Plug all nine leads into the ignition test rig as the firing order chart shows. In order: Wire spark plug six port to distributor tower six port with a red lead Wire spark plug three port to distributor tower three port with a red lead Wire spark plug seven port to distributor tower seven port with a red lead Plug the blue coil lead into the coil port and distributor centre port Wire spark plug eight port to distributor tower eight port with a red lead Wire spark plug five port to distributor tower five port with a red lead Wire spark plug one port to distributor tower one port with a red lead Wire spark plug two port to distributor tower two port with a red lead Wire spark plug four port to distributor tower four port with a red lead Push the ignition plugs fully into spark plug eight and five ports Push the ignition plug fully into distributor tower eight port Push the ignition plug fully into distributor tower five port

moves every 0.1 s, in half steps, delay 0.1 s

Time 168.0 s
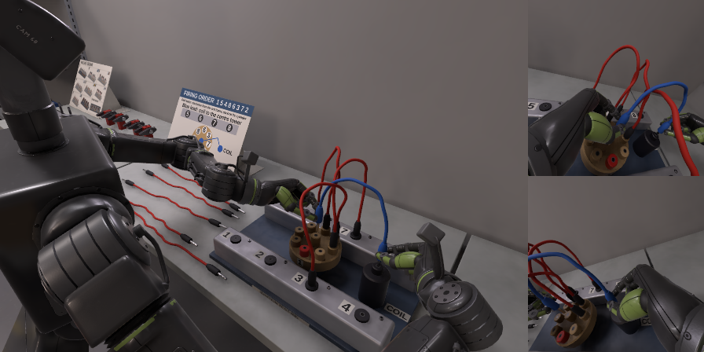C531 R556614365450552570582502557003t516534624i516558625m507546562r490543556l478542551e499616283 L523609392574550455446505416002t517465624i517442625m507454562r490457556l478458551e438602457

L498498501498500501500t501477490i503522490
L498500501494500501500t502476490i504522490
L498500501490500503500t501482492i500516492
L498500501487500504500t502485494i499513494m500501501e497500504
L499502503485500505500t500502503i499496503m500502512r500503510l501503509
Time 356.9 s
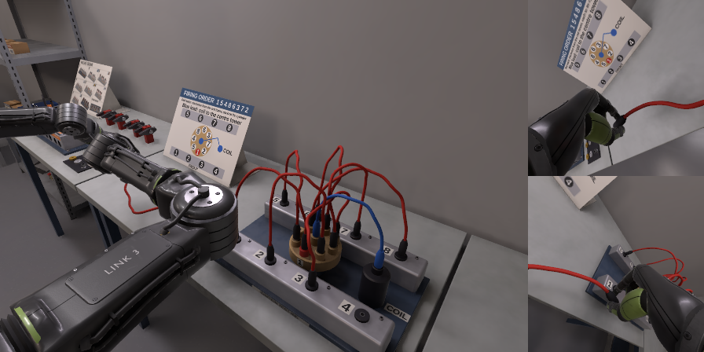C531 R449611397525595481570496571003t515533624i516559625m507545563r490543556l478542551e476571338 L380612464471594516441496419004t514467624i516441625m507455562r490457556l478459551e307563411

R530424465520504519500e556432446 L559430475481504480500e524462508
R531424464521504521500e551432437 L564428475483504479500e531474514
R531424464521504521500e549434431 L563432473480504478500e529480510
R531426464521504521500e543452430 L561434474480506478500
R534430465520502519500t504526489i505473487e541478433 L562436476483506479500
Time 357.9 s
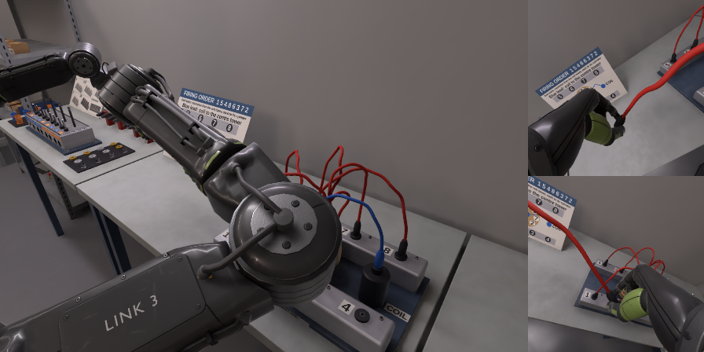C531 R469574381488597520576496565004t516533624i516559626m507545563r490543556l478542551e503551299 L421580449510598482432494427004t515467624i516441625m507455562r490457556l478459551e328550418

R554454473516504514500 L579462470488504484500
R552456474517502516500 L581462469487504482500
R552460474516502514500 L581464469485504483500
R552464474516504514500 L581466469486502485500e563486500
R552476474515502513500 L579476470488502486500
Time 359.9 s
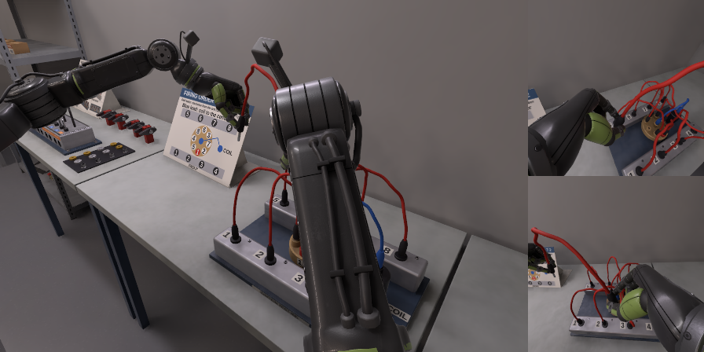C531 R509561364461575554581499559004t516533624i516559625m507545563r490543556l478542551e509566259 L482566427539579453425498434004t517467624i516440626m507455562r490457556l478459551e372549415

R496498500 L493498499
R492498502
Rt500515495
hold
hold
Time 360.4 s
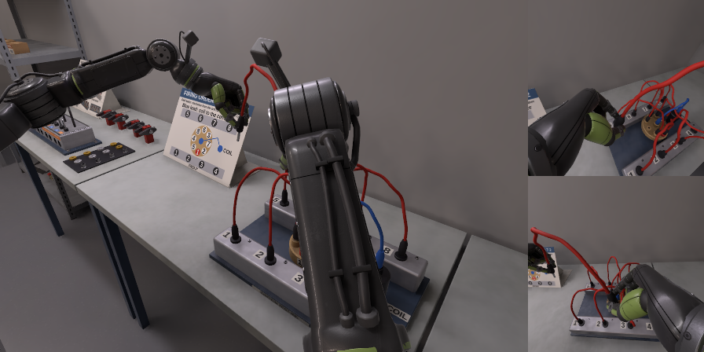C531 R509561365461575554581499559004t516533624i516559626m507545563r490543556l478542551e509566259 L481566427539579453425498434004t517467624i516440626m507455562r490457556l478459551e372549416

hold
R504504496501500502500 L504502496499500498500
R515514490504500503500 L513508494498500496500
R528526484507500505500 L524518486496500496500
R537536480510500506500 L532526480495502494500t500486496
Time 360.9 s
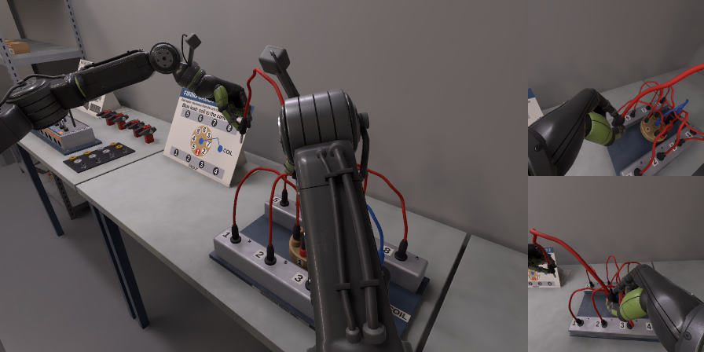C531 R512564363460573555580499559004t515533624i516559626m507545563r490543556l478542551e508568255 L485569425540577451425498434004t517467624i516440626m507455562r490457556l478459551e374551415

R544544476511502508500 L540530478494502492500
R548546476511502508500 L544532476494502492500
R547548477512502507500 L544532476496500491500
R543548479512502507500 L540532478496500491500
R536548478510500506500 L535532476494502492500e534524488
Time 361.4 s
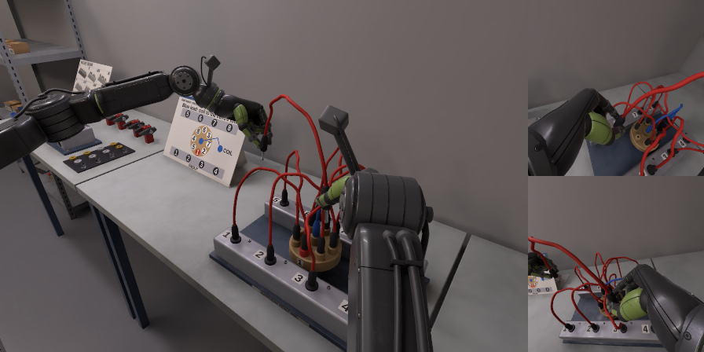C531 R524576358456564563581499558004t515533624i516559626m507545563r490543556l478542551e505573245 L497577419544572447424500436004t516467624i516440626m507455562r490457556l478459551e381557414

R530548479509500505500 L531536476495502494500e530522488
R524548481507502505500 L522536478496500493500
R521548483507502505500 L518538478497500495500
R516546483506500504500 L514538480496500496500
R517546480506500504500 L514540480496500496500
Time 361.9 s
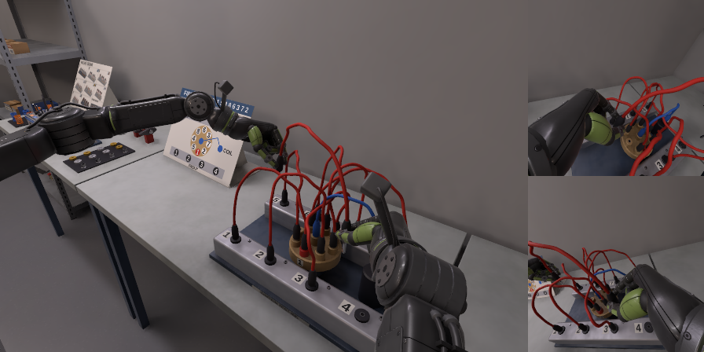C531 R532590353453556568582499558004t515533624i516559626m507545563r490543556l478542551e502575238 L505587413547568444423501437004t516467624i516440626m507455562r490457556l478459551e387564411

R516548479506500504500 L516540479497500495500
R517548480504502504500 L515538477497500495500
R517544480504502503500 L513536480
R514538482504500503500 L513532480498502496500
R509534487504500503500 L510526479
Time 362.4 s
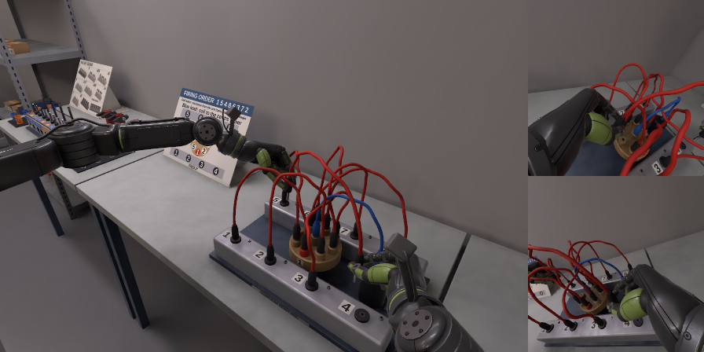C531 R538603347451552570582499557004t515533624i516559626m507545563r490543556l478542551e500578235 L510598408550564442423503437004t516467624i516440626m507455562r490457556l478459551e390572409

R507530492 L510524479497500499500
R507526492 L512522479
R507528492 L513524480
R507526492 L510522484e518504487
R505524493503500501500 L509518482e513508487
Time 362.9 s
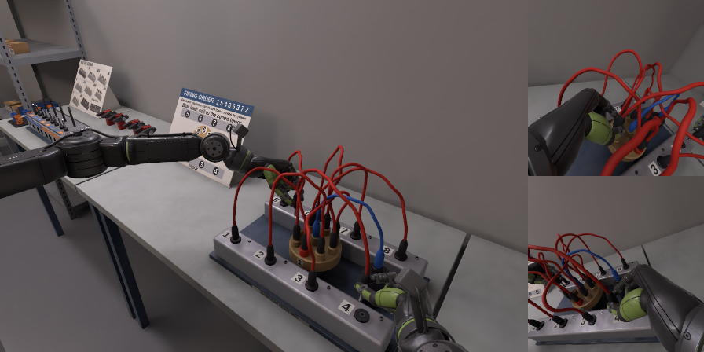C531 R541613345451550571582500557004t515533624i516559626m507545563r490543556l478542551e500581235 L514607402550563440422502437004t515467624i516440626m507455562r490457556l478459551e395577406

R502516495 L505510487e513510489
R498510496 L502506490499500498500e507506492
L498502496
R497498499
hold
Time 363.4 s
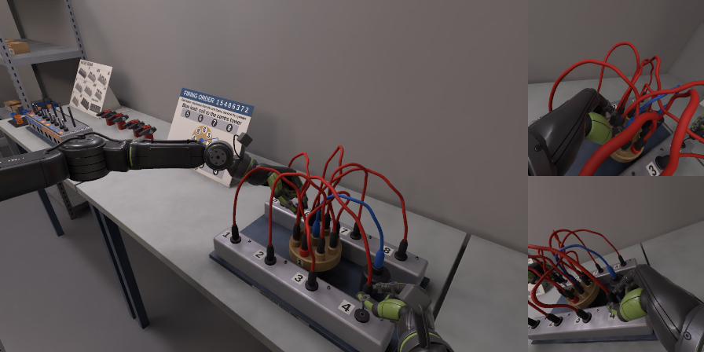C531 R542616344451549572582499557004t515533624i516559626m507545563r490543556l478542551e500583236 L516609400550563440422503437004t515467624i516440626m507455562r490457556l478459551e396578405

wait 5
R496496502
hold
hold
Rt500514495
hold
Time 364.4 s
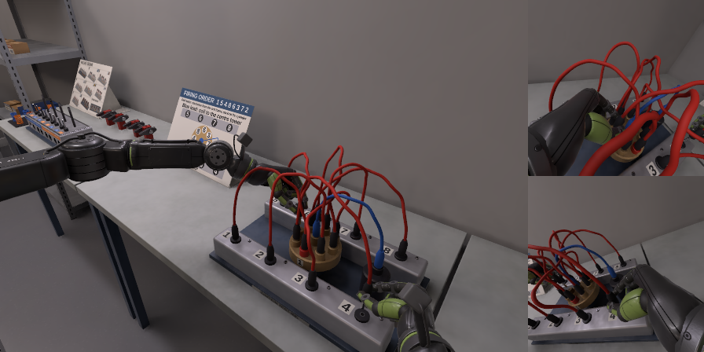C531 R542616344451549572582499557004t515533624i516559626m507545563r490543556l478542551e500583236 L516609400550563440422503437004t515467624i516440626m507455562r490457556l478459551e396578405

hold
hold
hold
Lt500486496
hold
R497498499
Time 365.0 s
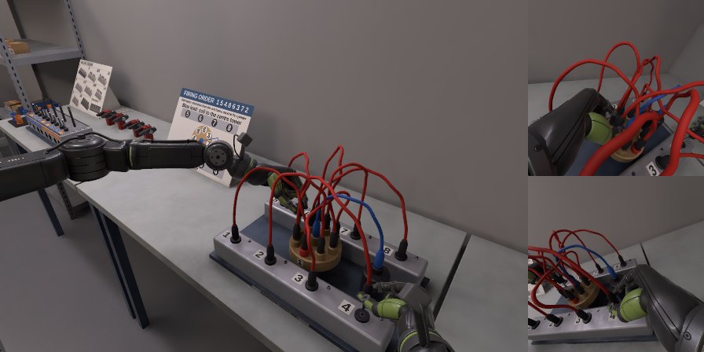C531 R542616344451549572582499557004t514533624i516559626m507545563r490543556l478542551e500583236 L516609400550563440422503437004t515467624i516440626m507455562r490457556l478459551e396578405

R496500497 L496500497
R496502497498500501500 L496502497
R496504497496500500500 L494504496
R496506497496500500500 L494506496
R496510497 L495510498498500501500
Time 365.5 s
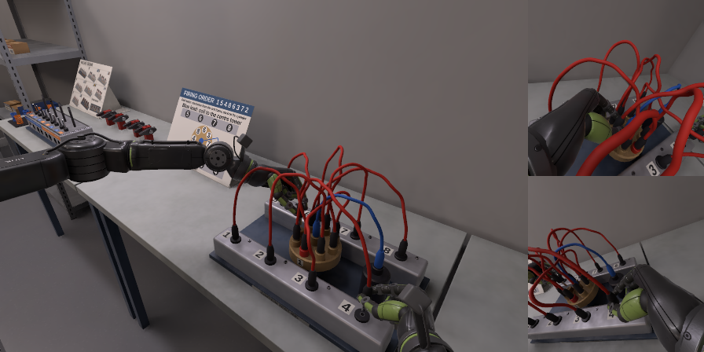C531 R542617344450550571582500557004t514533624i516559626m507545563r490543556l478542551e500583236 L516610399550563440422503437004t514467624i516440626m507455562r490457556l478459551e396578405

R497512499498500501500 L495512498
R498514501 L496514497
R498514501 L497512499
R496510500e503502505 L497510499
R496504500 L497504499
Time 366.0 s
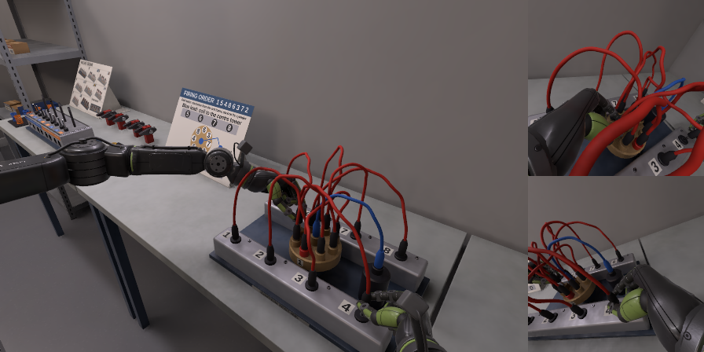C531 R542621343450551570582502557004t514533624i516559626m507545563r490543556l478542551e500584237 L515614399550562440422502437004t514467624i516441625m507455562r490457556l478459551e396581404

R497502499t502516495i503484494 L496500500
Rt502519494i503481493
Rt503522492i504479491 L497500499
Rt503525490i505476489
Rt503527488i505473487 Lt502483494i503517494
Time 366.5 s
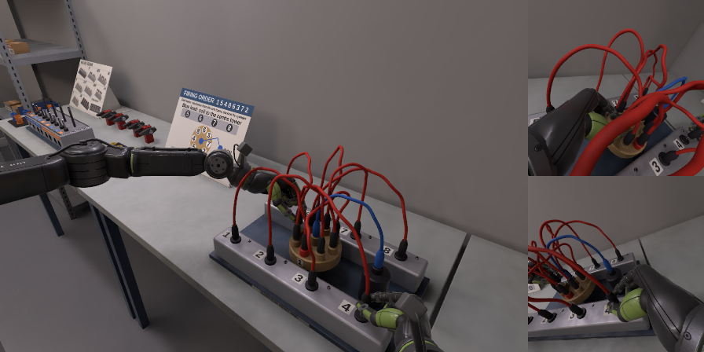C531 R542622344450551570582502557004t515533624i516559626m507545563r490543556l478542551e500584237 L515614399550562440422502437004t515467624i516441625m507455562r490457556l478459551e396581404

Rt502525490i503476489 Lt502479493i504520492
Rt503527489i505473488 Lt502477491i504523490
Rt505539480i508462478 L497502499t504466484i506533482m500500501
R497500499497500499500t506542477i508460475 L498502501498500501500t504466483i504534481
R498502501496500500500t506542476i509459473 L498508501496500502500t504462480i504538477
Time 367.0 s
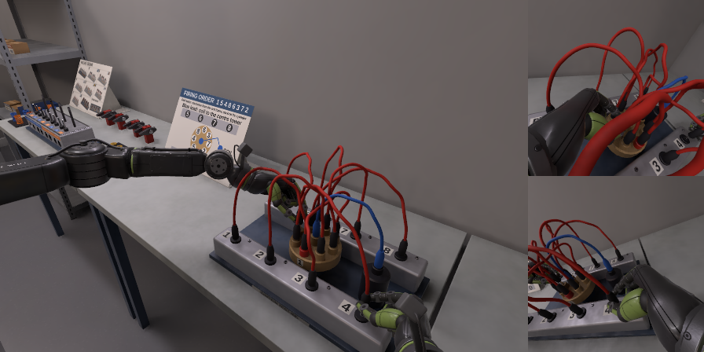C531 R542622344450551570582502557003t515534624i516559626m507545563r490543556l478542551e500584237 L515615399550562440422502437003t516466624i520441626m507455563r490457556l478459551e396582404

Ri509458473 L500518500495500503500t506459476i508541473
R496504502496500502500 L498526501m500500499
L497528499499500503500
L497532499499500503500t505460477
R498506501 L497536499
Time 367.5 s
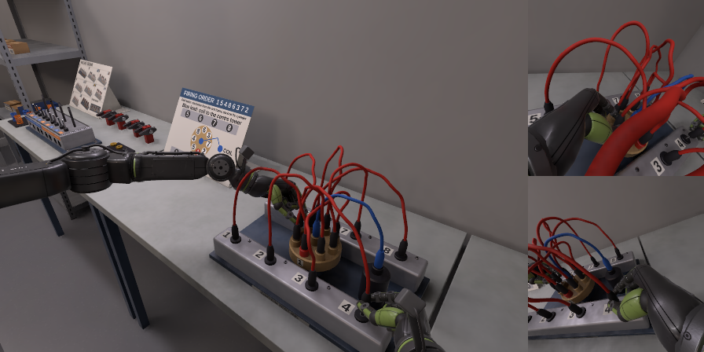C531 R542622344450552569582504557002t515536623i516560626m507545563r490543556l478542551e501584238 L516617400550561438422499437002t517464624i516440625m507455563r490457556l478459551e397584402

R499512503 L497536499
R498518501
R498518501 L497514499
R497526499 L497506499
R496532500 L499498498
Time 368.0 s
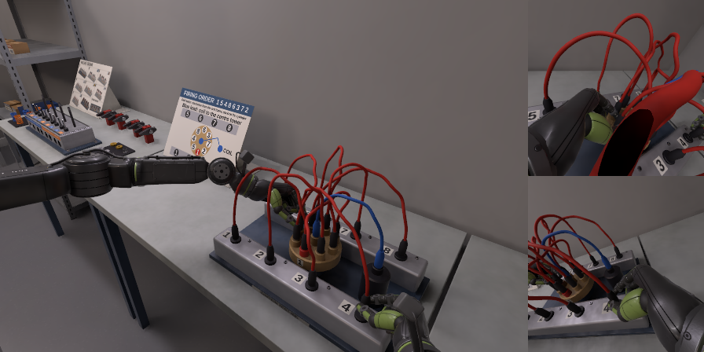C531 R542624344450552569582503557002t516536623i516560626m507545563r490543556l478542551e501585238 L516620400550561438422499437002t517465624i516440625m507455562r490457556l478459551e398586401

R496536500 L499494498
R496534500 L500492500
L500490500t505466482i508537480r500500499l500499499
R494516501 Lt504473488i506530486m500500499r499499498
R494508501 Lt504477490i505526489
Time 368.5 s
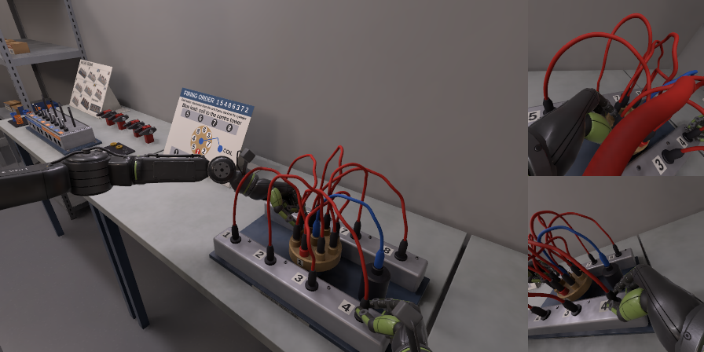C531 R542627344450552570582503557002t517535624i517559625m507545563r490543556l478542551e500587239 L516619399549561438422498437002t515465624i516440625m507455562r490457556l478458551e398585401

R496502500 Lt505473488i506530486
R496498500 Lt506468484i507533483m500500501r500500501
R496498500 Lt507463481i508536480
R496498500 Lt507460478i508539477
Lt508458476i509540475
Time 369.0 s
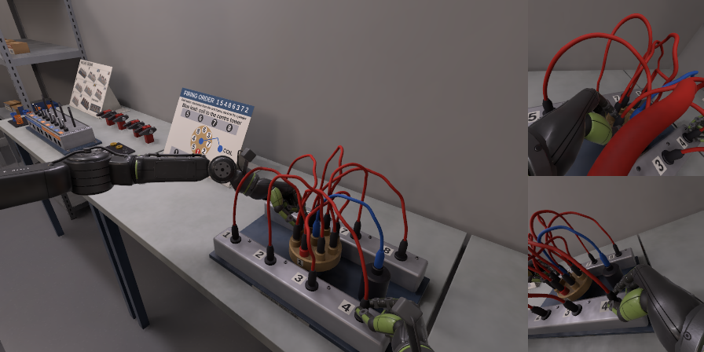C531 R542626344450552569582504557002t515535623i516560625m507545563r490543556l478542551e501586238 L516619400548561438422498437003t515466624i516441625m507455562r490456556l478458550e398585402

Ll500501501
hold
R496502502 L496494500
R496506502 L497500499
R496514500 L497508499
R497522499 L496516500
R497526499 L497520499t507461479i508538478
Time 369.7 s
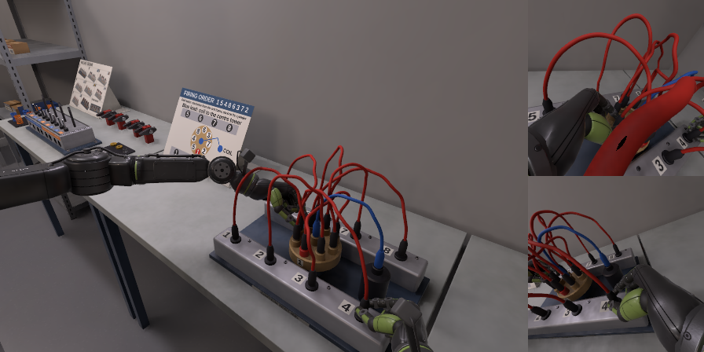C531 R542627344450552569582503557002t516535623i516560625m507545563r490543556l478542551e500586238 L516620399549561438422498437002t516465624i516440625m507455562r490456556l478459551e398586402

R497526499 L497522499t507461478i509539477
Rt502523491i504476490 Lt503478491i504522491
R496520500t499500500i499500500 Lt499500500i499500500
R496516500t499498500i500503500 L499512498t498502500i497498500
R494506501t499497500i501504500 L500502496t496503500i493496500
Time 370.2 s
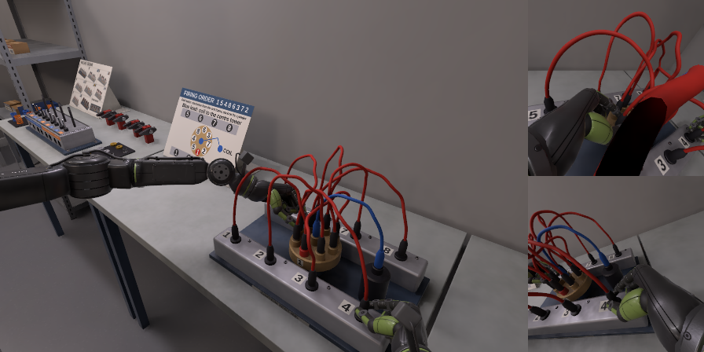C531 R542628344450552569582503557004t518533624i515561626m507545563r490543556l478542551e500587239 L515621400550560438422499437005t520467624i520439626m507455563r490456556l478459551e398587401

R497486499t498493500i500506500m500500502r500499502l500499501 L494490501t497506500i498494500m500501503r500501502l500500501
R500470491t498494500m500497504r501497503l501497503 L486476507t498505500i499495500m500503504r500502506l501503503e493480512
R505462482i499502500m500498508r500499505l500499504 L479468517t498504500m500501504r500501504l501501504
R511458472t499499500m500499507r500499504l501498504 L474464524t499501500m500502505r500502506l501502504
R512456470m500500503r500501505l501499506 L473460527m499500507r500501504l501500505
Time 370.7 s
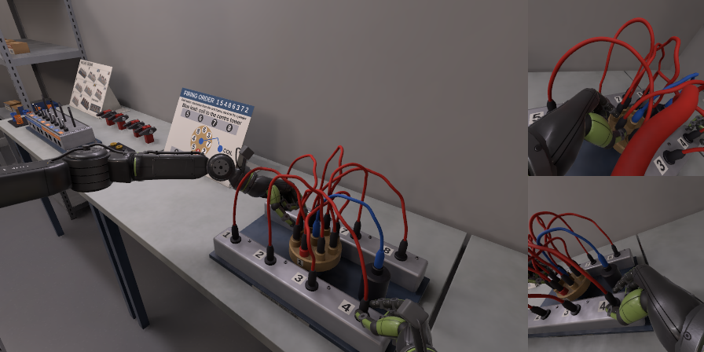C531 R543625342450553569582504557013t516527624i515567626m507542567r490541559l478540553e500584237 L514618402549561438422498437013t515473624i515433626m507457566r490458560l478461554e396584404

R511454468m500500502r500499505 L473456527t500499500r500502503
R505450469m500500502r500499504l500500503 L472452529i500501500r500500502
R497448472t500501500m499501504r500500502 L472450529m500499502r500500502l500500502
R493446472m499500502r500500501 L470450530500498500500
R489444470m500501502 L468452534500496500500
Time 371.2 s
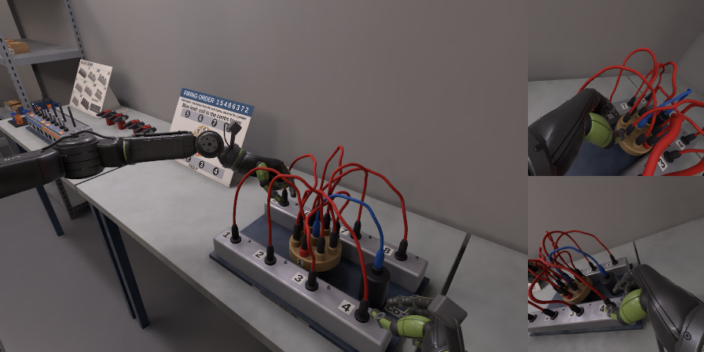C531 R546612334450553569582504557013t515527624i515566626m507543572r490540565l479539559e498577231 L508606410549561438422498437013t515473624i515433626m506457573r490459565l479461559e390578409

R486442467 L463456538500494500500
R486440467m500501501 L459458543500492500500e465472519
R488440466t500488501i500512500 L454464547500488500500t500501500i500499500e464468522
R488444466t500487501i500513500 L455468549500484500500e461474519
R489450468t500489500 L459480543501480502500
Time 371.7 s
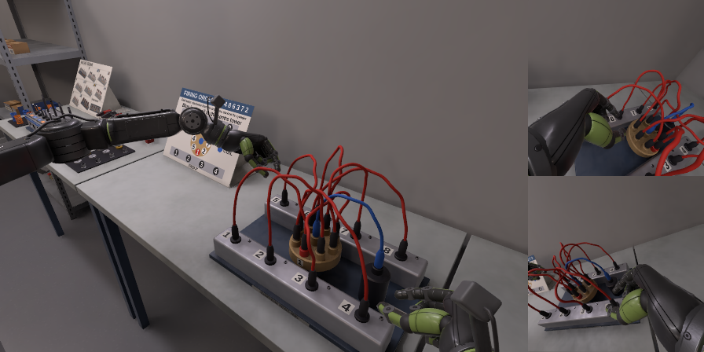C531 R543596324450553569582504557021t515522625i515572626m506544574r490540566l478539559e492565223 L497594423554561443428498430013t515473624i515433626m506457574r490459566l478461560e377569416

R490456471 L465492537503474501500t500501500
R488462477 L468504534503468501500
R490464480 L468512529501466502500
R488466481e490496489 L470514526501466502500
R489470483e491496491 L473512527501466502500
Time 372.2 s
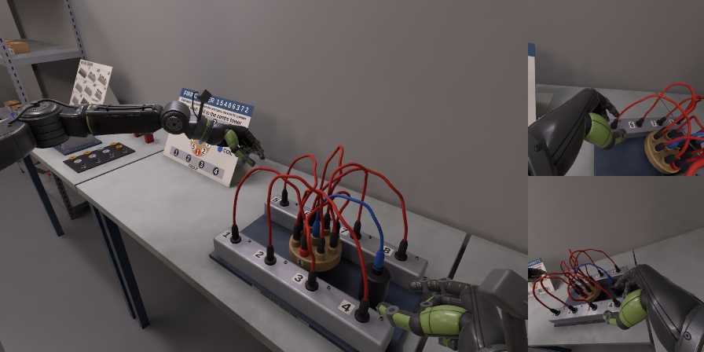C531 R541585317450553569582504557032t515515624i515579626m506544574r490540566l478539559e488561218 L489594433567563461450498413015t515474624i515433626m506456574r490459566l478461560e367561419

R491476487 L478508522500472500500
R493482490 L483506515500480500500
R493486495 L489502510502488499500
hold
L497500499500498500500
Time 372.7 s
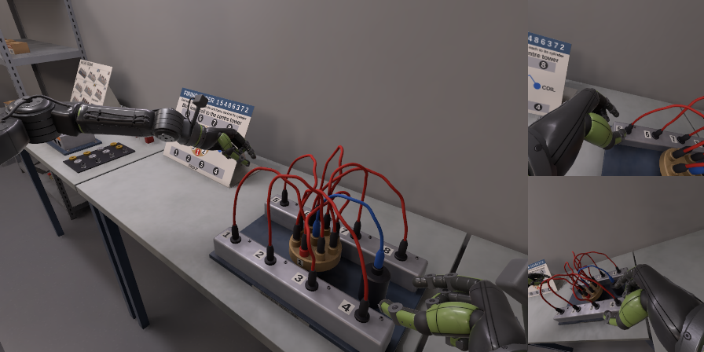C531 R540580314450553569582504557032t515515624i515579626m506544574r490540566l478539559e487559217 L485596438573564475468499405015t515474624i515433626m506456574r490459566l478461560e365561420

Le505490497
L497498499
hold
hold
hold
hold
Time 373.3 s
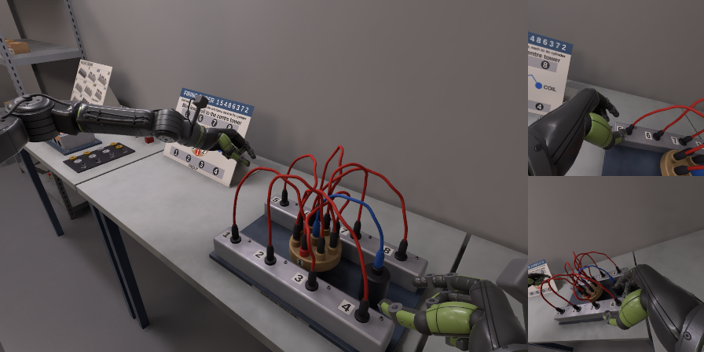C531 R539580314450553569582504557032t515515624i515579626m506544574r490540566l478539559e487559217 L485597438573564475469499405015t515474624i515433626m506456574r490459566l478461560e366559419

L496498500
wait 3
R506500508499502498500t500506500i500488500
R519504520499504498500 L498500501
R533510535499508498500t500506500i500494500 L501504502
R547514546496512497500t500504500i500497500 L503508501500498500500
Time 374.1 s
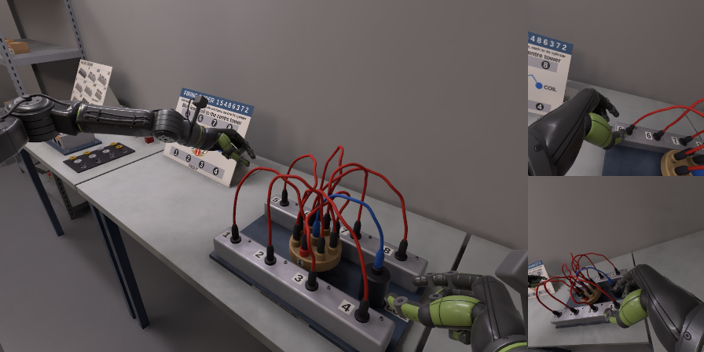C531 R543581317452553569583504555022t515520624i515569626m506544574r490540566l478539559e489561219 L485597439573564475469499405015t515474624i515433626m506456574r490459566l478461560e366559419

R555516553496514496500t500504500 L504508500
R556516555496516496500t500504500 L504508500
R556516555496516496500t500502500i500496499 L503510501500498500500
R554516556496516496500t500508498i501490497m500500498r500500499l501500499 L503510501
R549522558496514496500t500501500i499500500m500499500r500500501l501500500 L506512499
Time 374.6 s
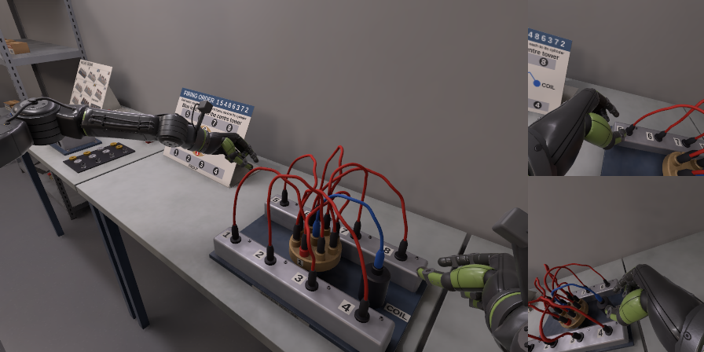C531 R559587332463557573590503544016t516524624i515567625m506544574r490540566l478539559e500576233 L487600439573564477470499405015t515474624i515433626m506456574r490459566l478461560e368561419

R543530559497514495500m500500501 L509514500502498499500
R535538561497516495500m500500501r500500501l500500501 L512520501
R527542563496516497500i500502500e517514556 L515524499500498500500
R523542565496514497500e513514558 L516526501500498500500
R524542562497514495500 L518526500500498500500
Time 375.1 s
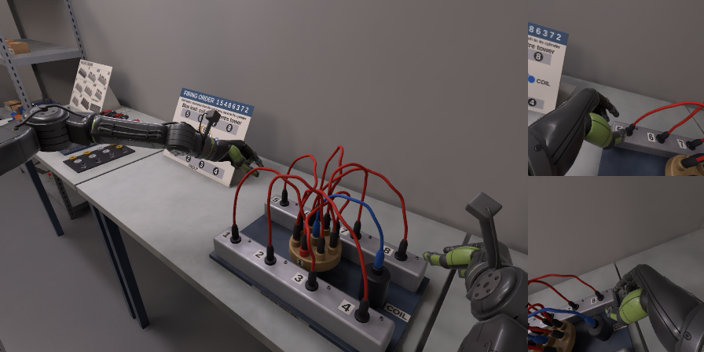C531 R572599351475561575595502530015t515525624i515567625m506544574r490540566l479539560e507584254 L492607439574564478472500404015t515474624i515433626m506456574r490459566l478461560e373566418

R521542561496514496500 L516526501
R518538558496512496500 L517524498500498500500
R511534550498510496500 L515524499
R504534545498508496500 L515522499
R495536540 L514520497502498499500
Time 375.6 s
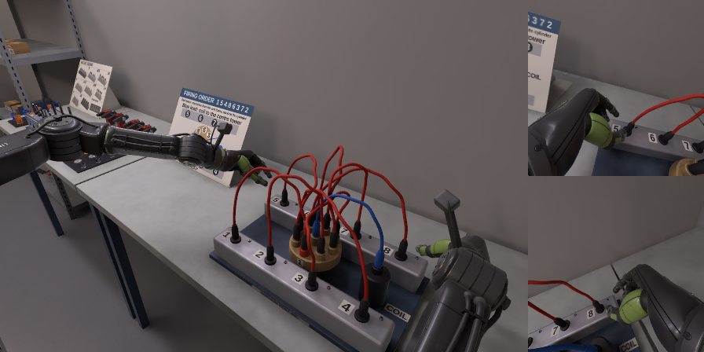C531 R577610366484564575598500521015t515525624i515568625m506544574r490540566l479539560e508589269 L497615440573564479473499404015t515474624i515433626m506456574r490459566l478461560e379571415

R490534538 L514518497
R490532534500502500500 L513520498
R490530529 L511518499
R491522522499502498500 L509512500
R492512515 L504506500e518502491
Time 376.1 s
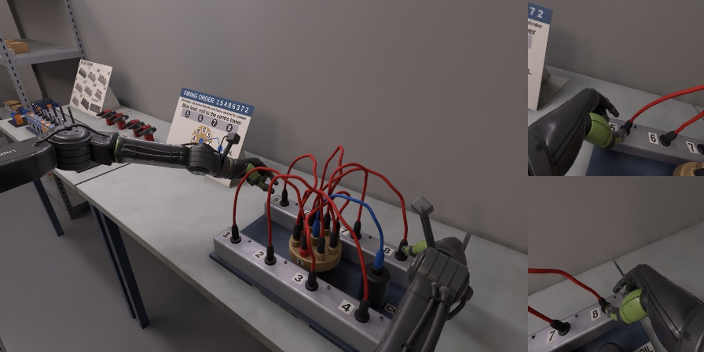C531 R575620375485564575598499520015t515525624i515568625m506544574r490540566l479539560e507592277 L501620440574564480474500404015t515474624i515433626m506456574r490459566l478461560e385575413

L499502498e511498495
hold
R496496500 L496498497
hold
hold
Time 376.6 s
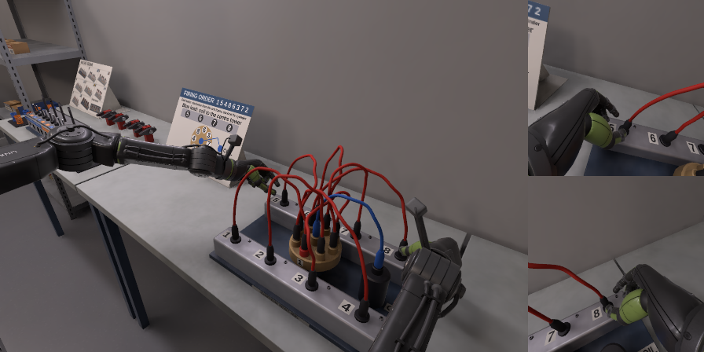C531 R575620376486564575598499519015t515525624i515568625m506544574r490540566l479539560e507593277 L502620440574564480474500404015t515474624i515433626m506456574r490459566l478461560e385575412

R496498504 L499500498
R495500507 L504502498
R494506510 L507508496
R493510512 L509512496
R492512515 L513512494
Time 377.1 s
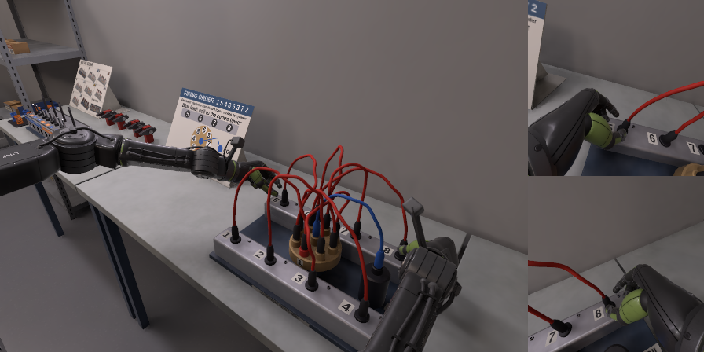C531 R575622378486564575598499520015t515525624i515568625m506544574r490540566l479539560e506593279 L504622439574564480474500404015t515474624i515433626m506456574r490459566l478461560e387576411

R493512517 L514512493
R492512515499500498500 L513510494
R493508512t500505500i500495500 L509508496498500501500t500495500i500506500
R494504510 L503506496
R496500504t500505500i500495500 L499502498i500506500
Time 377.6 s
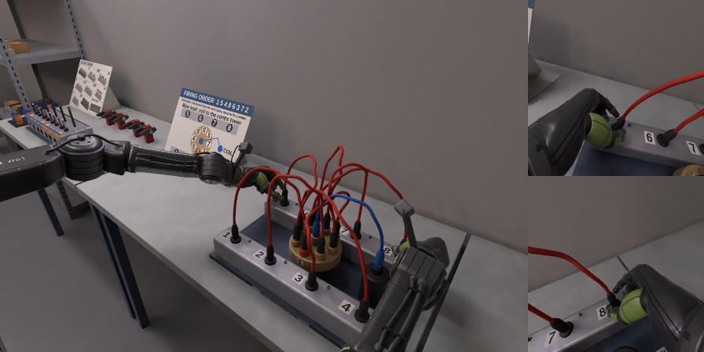C531 R574626382486565575598499520010t515529624i515564625m506543574r490540566l479539560e505595284 L508626438573565479473499404010t515471624i515437626m506456574r490459566l478461560e393579407

Rt499504500i500495500 Lt500496500i501506500
R496498500t499499500i500495500 Lt500501500i501506500
Rt500499500i501495500 L496498497i501506500
Lt501491497i501510496l501500499
Rt502518495i503484494m500500498r500500498l500500499 Lt503473490i505525487m500500497r500500497l501500497
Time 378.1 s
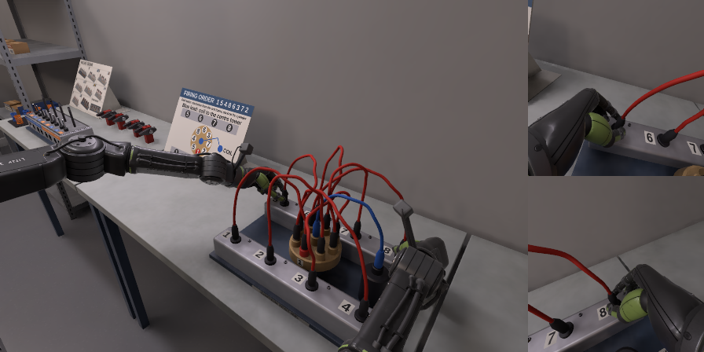C531 R574626383486565575598499519007t515529625i516559626m506543574r490540566l479539560e505595284 L508626438573565479474499404006t515471624i516442626m506456574r490459566l479461560e393579407

Rt504534486i506470484m500500497r500500497l500500497 Lt505459480i508537476
Rt506545476i509461473m500500497l501500497 Lt506457477i509540473m500500497r500500497
Ri508462474m500500497r500500497 Lt506458478i509539474m500500497r500500497l501500497
Ri509461474m500500497r500500497l501501497 Lm500500497
Rt506542477m500500497 Li509540474m500500497r500500497
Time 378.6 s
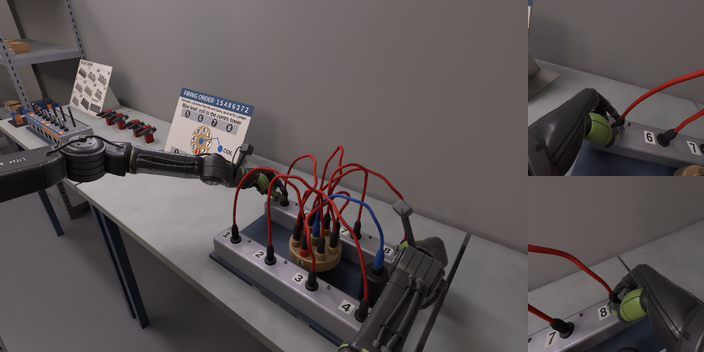C531 R574626383486565575598499520002t515533624i516557625m506544571r490540563l479539557e505595284 L508626438573565479474499404003t515467624i516443625m506456570r490460562l479461556e393579407

Rt505535483i507466480m500500497r500500497 Lm500500497r500500497l500500498
Rt503528488i505472486m500500497r500500497l500500498
Rt503522492i504478490m500500497l500500498 Lt506460478m500500497r500499497l500499498
Rt502520493i503480492m500500497r500501497l500500498
Rm500500497l500501498 L495496498m500500497l500499499
hold
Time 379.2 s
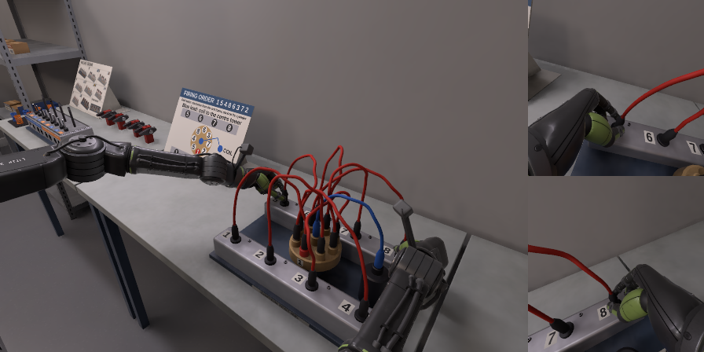C531 R574626383486565575598499520004t515532624i516557625m507544564r490541557l479541552e505595284 L508626438573565479473499404003t515467623i516442625m506456564r490459557l479460552e393579407

Ri504480491m500501498r499501499 Li509541473m500499498r500499499l500499499
hold
hold
Rt501525490i500476488r500502499l500501500 Lr499499499l500499499
R496494500t503532486i501471484 L494498496
R496498500t504536483i502467481 L496500496
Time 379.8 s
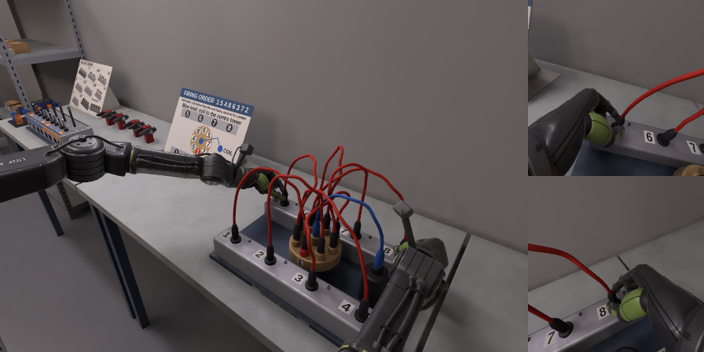C531 R574626382486565575598499519004t516532624i521557625m507545563r490542556l478541551e505595284 L508626438573565479474499404003t515467623i516442625m506455563r490458556l478459551e393579407

R496506497t505534484i504468482 L496506496
R496514496t504527490i504475488m500501499r500501499l500500499 L495516498
R496522497t504524491i504477489 L495522498
R496526497t504529488i505473486r500500499 L495528498
R496528497t504533485i506469483m500499500 L496528497
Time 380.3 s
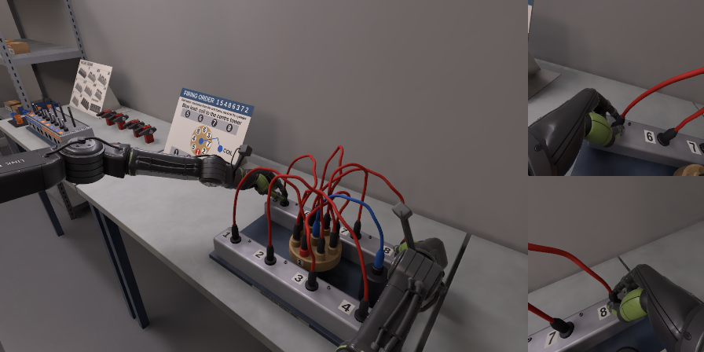C531 R574627383487563576598497519004t516533624i516557625m507546562r490544555l478542550e505596285 L508627438574564479473500404003t516466623i516442625m506455563r490458556l478458551e393581406

R496528497t504537482i508466480r500499500 L496526497
Rt504540479i508462476l500500501
Rt505542477i509461474 Lt503462479r500499500
Rt504541477
Rl501500500 Lt504461478
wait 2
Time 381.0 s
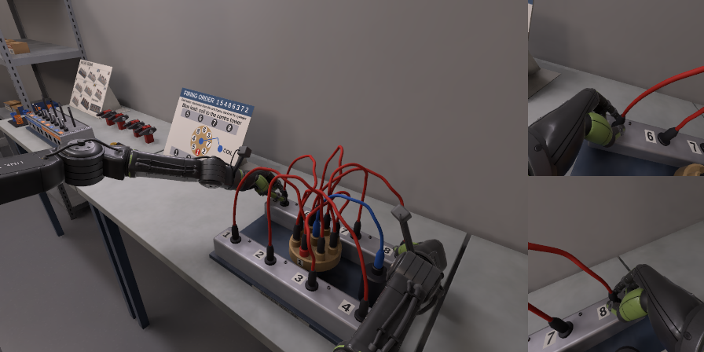C531 R574627383487563576598497519002t517534624i517557625m507545562r490543555l478542551e504596286 L508627438575563479473500404003t517466623i517441625m506455563r490457556l478458551e393581406

R496522497 L497524499
R498520496 L497520499
R498516496495500503500 L497516499
R498512496t501522492i504478490 L499512498t501478492i503523490
R498508496t501500500i500500501 L498508496t501500500i500501500
R498506496t500498500i500502500 L498504496t500502500i499498500
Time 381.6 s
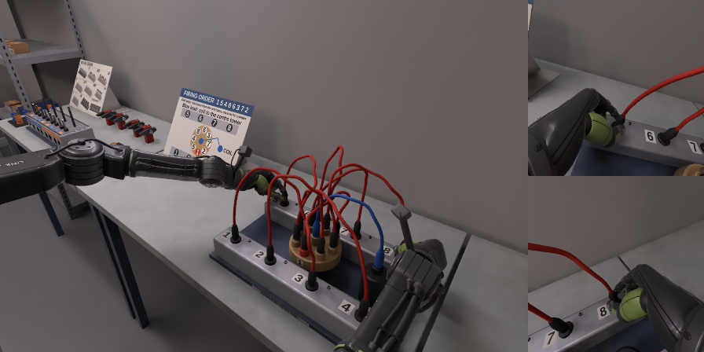C531 R574627383487564576598498519003t517533624i516557625m507545562r490543555l478542551e505596286 L508627438574564479474500404004t517467623i519442626m506455563r490457556l478458551e393580406

R496504496t500497499i500504500 L498502496501500502500t499503500i498496500
R496494493t499495499i500507499m500500502r500499502l500499501e504490494 L494496496t499503499i499496499e499490503
R497482486t498495500i500508500m500499504r500498506l501497503 L486486498
R498470479t497496500i499505500m500499508r500499505l500499504 L477474503i499498500m500501502r500501501l500501501
R497468470t498499501m500499509r500497504l500499503 L469468504t499501501i499498500m500501505r500500503
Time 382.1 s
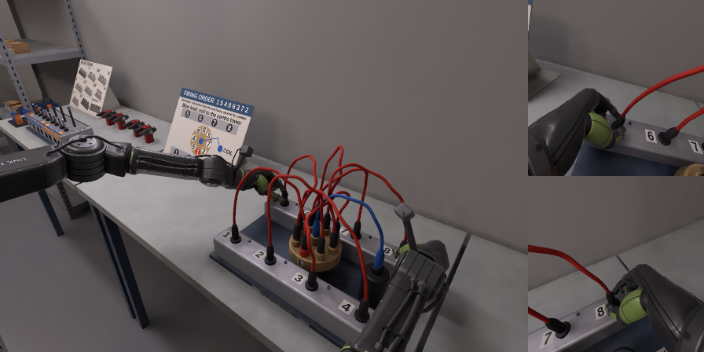C531 R575626381486565575598499519013t517527624i516566625m507544565r490541559l478540553e506594282 L507626438573565480474500404010t517471623i516436625m506455563r490457556l478458551e391578409

R497460462t499501500r500499505l500500506 L467468505m500502507r500501505l501502505
R494454452m500500504 L470476502500504500500m500501507r500503505l501501504
R490448444t500501500 L477480498500506500500t499500501r500502506l501502506
R486444440m500500502r500500502 L479486495500508500500m500499504r500500503
R484442436r500500501 L483490493500508500500m500500502r500499503l500501504
